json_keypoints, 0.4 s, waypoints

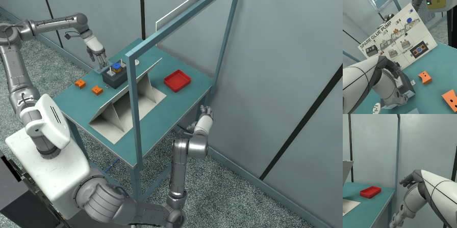R 644 -168 165, 34 63 -70, 89 2 45, 104, tips 9 -10 133, 25 112 135, 7 113 135, -11 113 131. L 541 456 150, 0 0 -100, -12 99 0, 57, tips 13 -14 134, 26 -87 135, 7 -88 136, -11 -44 71. Base. Camera -19 -591 1220, 45 39 -80, 70 -71 5
{"right": {"points": [603.9, -243.1, 248.7, 589.2, -168.7, 137.0, 699.8, -166.6, 192.4], "thumb": [8.8, -10.0, 133.1], "index": [24.9, 112.3, 134.9], "middle": [6.5, 112.7, 135.3], "ring": [-11.4, 113.1, 131.3]}, "left": {"points": [541.9, 457.1, 269.9, 536.9, 494.6, 149.8, 546.0, 418.4, 150.1], "thumb": [12.6, -14.4, 134.2], "index": [25.9, -87.1, 135.3], "middle": [7.1, -87.5, 135.5], "ring": [-11.0, -43.6, 71.2]}, "base": [0.0, 0.0, 0.000]}

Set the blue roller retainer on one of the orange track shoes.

{"right": {"points": [604.6, -243.1, 248.2, 589.7, -168.5, 136.6, 700.4, -166.3, 191.9], "thumb": [8.8, -9.9, 133.1], "index": [24.9, 112.2, 134.9], "ring": [-11.4, 113.0, 131.4]}, "left": {"points": [620.6, 414.3, 268.3, 615.5, 452.6, 148.3, 625.3, 375.8, 148.3], "thumb": [12.4, -13.3, 134.0], "index": [25.9, -86.8, 135.3], "middle": [7.1, -87.1, 135.5], "ring": [-11.0, -43.7, 70.6]}, "base": [0.1, 0.0, 0.000]}
